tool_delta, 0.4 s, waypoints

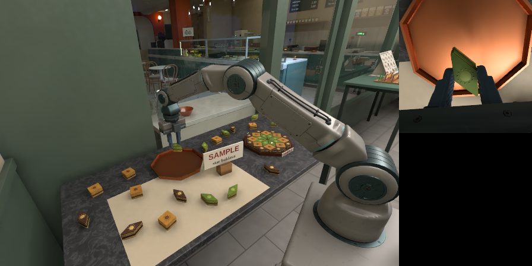R -138 433 778, 0 100 0, 81 0 58, 30. Base. Camera 1415, -3 44 90, 100 6 0

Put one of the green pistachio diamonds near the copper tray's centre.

R549493542501501502496
